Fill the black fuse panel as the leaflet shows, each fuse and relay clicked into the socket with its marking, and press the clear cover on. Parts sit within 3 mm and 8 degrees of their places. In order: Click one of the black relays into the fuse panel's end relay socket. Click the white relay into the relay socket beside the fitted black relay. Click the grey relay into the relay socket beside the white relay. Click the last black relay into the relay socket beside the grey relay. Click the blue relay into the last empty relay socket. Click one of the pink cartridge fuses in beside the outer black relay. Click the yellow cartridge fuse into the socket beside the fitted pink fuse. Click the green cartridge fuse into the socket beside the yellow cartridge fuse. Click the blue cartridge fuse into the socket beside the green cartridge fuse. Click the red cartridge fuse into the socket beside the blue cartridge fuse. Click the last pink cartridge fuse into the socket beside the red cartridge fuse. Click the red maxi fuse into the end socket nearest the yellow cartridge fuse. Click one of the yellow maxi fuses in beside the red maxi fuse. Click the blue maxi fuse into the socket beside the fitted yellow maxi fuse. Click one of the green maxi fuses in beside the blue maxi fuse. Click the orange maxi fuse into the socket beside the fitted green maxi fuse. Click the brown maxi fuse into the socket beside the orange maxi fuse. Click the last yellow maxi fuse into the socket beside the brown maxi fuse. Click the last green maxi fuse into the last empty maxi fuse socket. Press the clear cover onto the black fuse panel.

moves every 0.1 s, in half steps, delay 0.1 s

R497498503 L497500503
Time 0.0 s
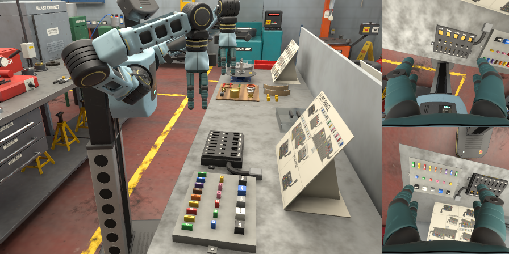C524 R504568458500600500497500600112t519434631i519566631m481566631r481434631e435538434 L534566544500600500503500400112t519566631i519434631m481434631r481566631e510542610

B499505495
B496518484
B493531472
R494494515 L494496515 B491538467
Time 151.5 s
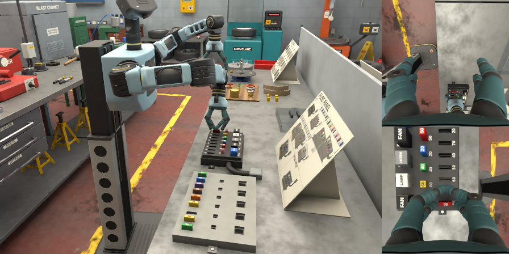C524 R526633553492590458402500519000t519496630i519505630m481526631r481474631e508562506 L528586638500600500598500481112t519566631i519434631m481434631r481566631e476556688

R482460425
R475476396
R471492376
R467498368
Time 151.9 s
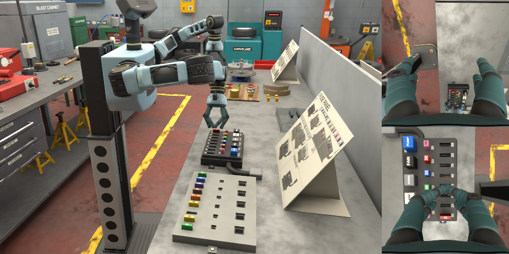C524 R524627540492591459402500518000t519496630i519505630m481526631r481474631e506557495 L528586638500600500598500481112t519566631i519434631m481434631r481566631e476556688

R466502366
R468504367
R467504368
R467504368
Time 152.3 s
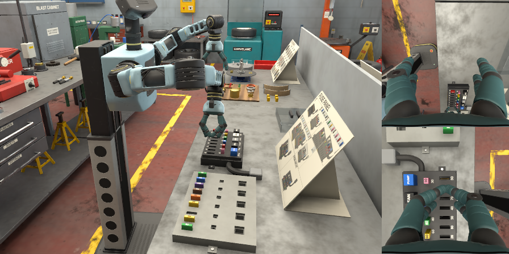C524 R519627518492591459402500518000t519496630i519505630m481526631r481474631e498556474 L528586638500600500598500481112t519566631i519434631m481434631r481566631e476556688

R468504367e411502403
R468504367
R467504368
R467504368
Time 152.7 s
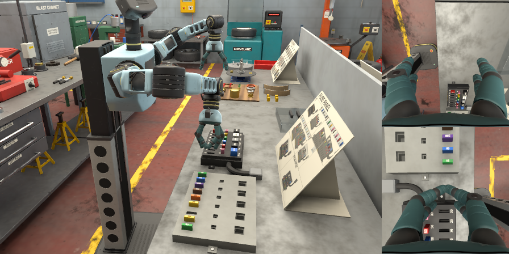C524 R514628495492591459402500518000t519496630i519505630m481526631r481474631e483556457 L528586638500600500598500481112t519566631i519434631m481434631r481566631e476556688

R467504368
R467504368
R466504368
R467506368
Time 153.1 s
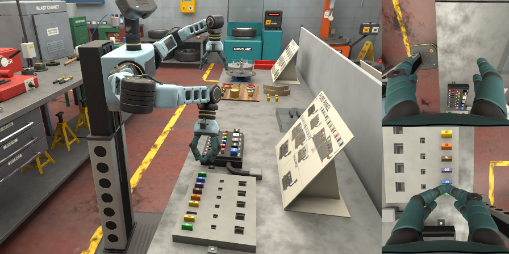C524 R509629473492591459402499519000t519496630i519505630m481526631r481474631e463562444 L528586638500600500598500481112t519566631i519434631m481434631r481566631e476556688

R467506368
R466506366
R466508366
R467514370
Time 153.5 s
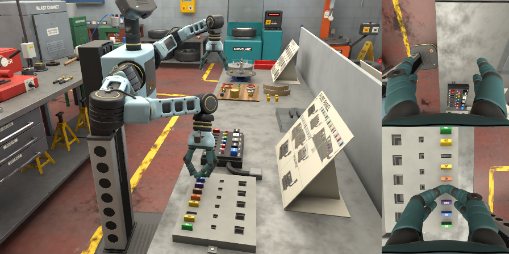C524 R504630448492591459402499519000t519496630i519505630m481526631r481474631e439572440 L528586638500600500598500481112t519566631i519434631m481434631r481566631e476556688

R471524390
R478536414
R485540448
R491538475
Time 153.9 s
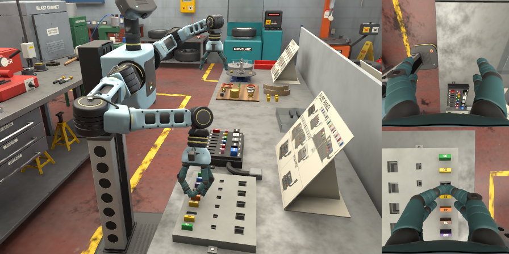C524 R501634433491591459402499519000t519496630i519505630m481526631r481474631e431575440 L528586638500600500598500481112t519566631i519434631m481434631r481566631e476556688

R495530491
R496522498
R498512499
R500506500
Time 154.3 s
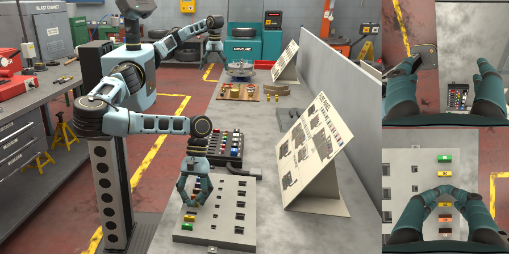C524 R500639431491591458402499519000t519496630i519505630m481526631r481474631e431575440 L528586638500600500598500481112t519566631i519434631m481434631r481566631e477556688

hold
R497502501
hold
R497500501
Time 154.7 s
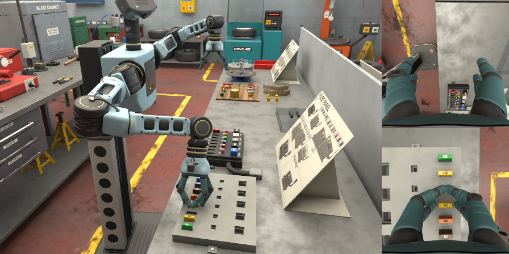C524 R500640431492590458402499519000t519496630i519505630m481526631r481474631e431575440 L528586638500600500598500481112t519566631i519434631m481434631r481566631e476556688

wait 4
R498498504
hold
hold
hold
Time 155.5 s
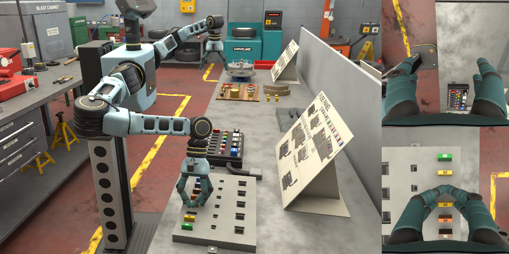C524 R500640431492590458402499519000t519496630i519505630m481526631r481474631e431575440 L528586638500600500598500481112t519566631i519434631m481434631r481566631e476556688

Rt500506498i500479488m500496500r500505500
Rt500500501i500499501
Rm500496501r500505500
Rm500496500r500505500
Ri500497499m500495500r500505500
Rt500505498i500491496m500494498r500506498
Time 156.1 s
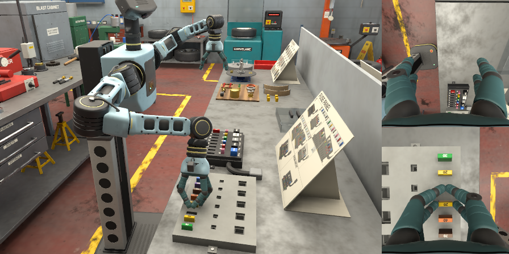C524 R500640431492590458402499519000t519494632i519507632m481522631r481479632e431575440 L528586638500600500598500481112t519566631i519434631m481434631r481566631e476556688

Rt500514493i500478488m500480493r500520492
Rt500523485i500466475m500466482r500534481
R497488501t500528480i500459465m500458473r500542473
R497468501
R499444506m500459474
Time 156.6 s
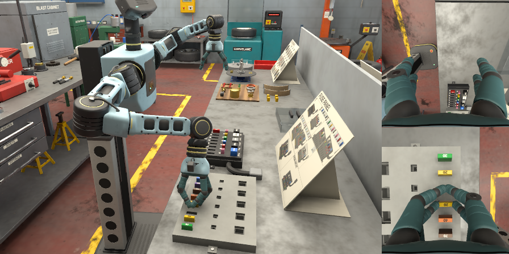C524 R500640431492590458402499519000t519496630i519505631m481520631r481481631e431575440 L528586638500600500598500481112t519566631i519434631m481434631r481566631e476556688

R503422519
R509420545
R517434581
R524456611
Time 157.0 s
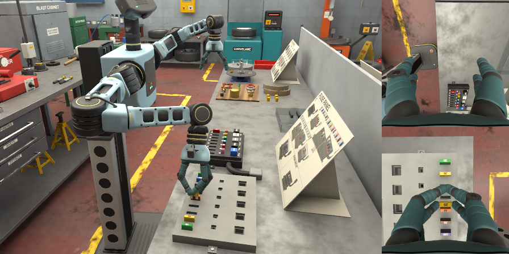C524 R501629434492591458402500518000t519496630i519505631m481520631r481481631e431574440 L528586638500600500598500481112t519566631i519434631m481434631r481566631e477556688

R527478629
R528492636
R528498638
R527500640e623456523
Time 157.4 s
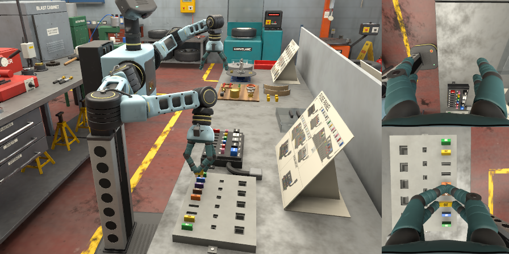C524 R505623454492590457402500518000t519496630i519505631m481520631r481481631e443569440 L528586638500600500598500481112t519566631i519434631m481434631r481566631e477556688

R527500640
R527498640
R529500641
R529500641
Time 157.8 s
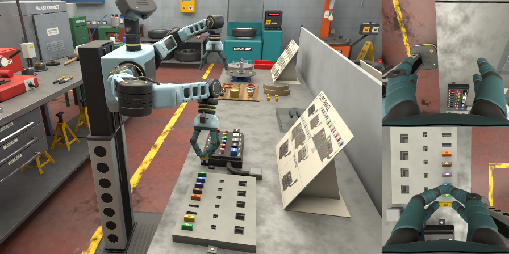C524 R510623477492590457402500518000t519496630i519505631m481520631r481481631e464562444 L528586638500600500598500481112t519566631i519434631m481434631r481566631e477556688

R527502640
R527500640
R527500640
R526500642e593476614
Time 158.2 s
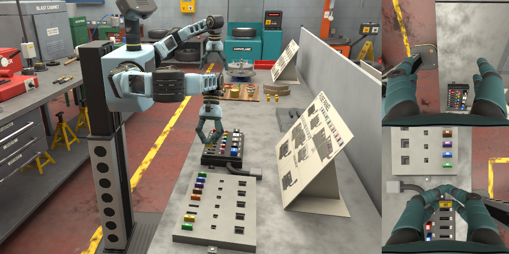C524 R516623501492590457402500518000t519496630i519505631m481520631r481481631e485558458 L528586638500600500598500481112t519566631i519434631m481434631r481566631e477556688

R527502640e580470622
R527502640
R528504638
R525512628
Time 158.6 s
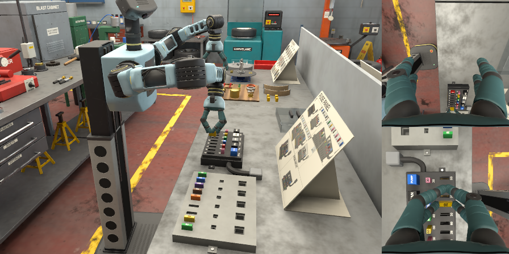C524 R521623525491590457402499519000t519496630i519505631m481520631r481481631e500555478 L528586638500600500598500481112t519566631i519434631m481434631r481566631e476556688

R521522609
R514530578
R507536544
R502536520
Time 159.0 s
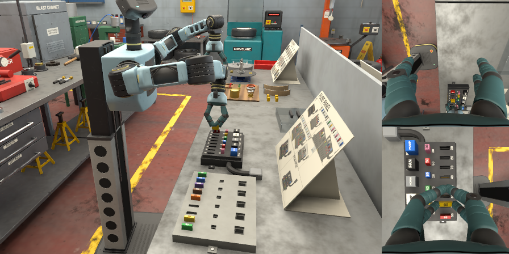C524 R525627545491590457402499519000t519497630i519505631m481520631r481481631e507559498 L528586638500600500598500481112t519566631i519434631m481434631r481566631e476556688

R499528506
R497518501
R498510499
R498506499
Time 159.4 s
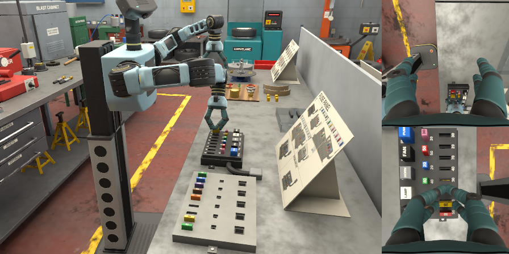C524 R525631547491590458402499519000t519496630i519505631m481520631r481481631e508560500 L528586638500600500598500481112t519566631i519434631m481434631r481566631e476556688

hold
hold
R497500497
hold
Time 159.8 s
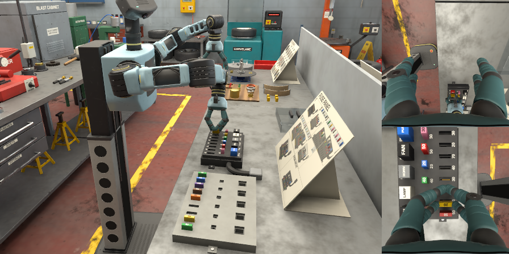C524 R525632547492590458402499519000t519496630i519505631m481520631r481481631e508561500 L528586638500600500598500481112t519566631i519434631m481434631r481566631e476556688

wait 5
R497500497
hold
hold
hold
R498500499
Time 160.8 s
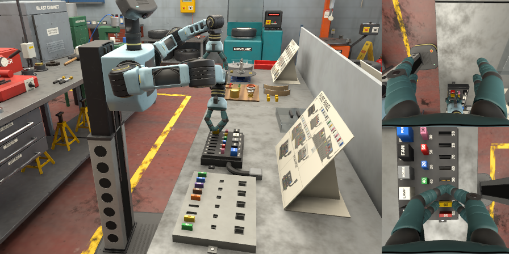C524 R525632547492590458402500519000t519496630i519505631m481520631r481481631e508561499 L528586638500600500598500481112t519566631i519434631m481434631r481566631e476556688

R498502499
R498504499
R499506497
R499508497
R499508497
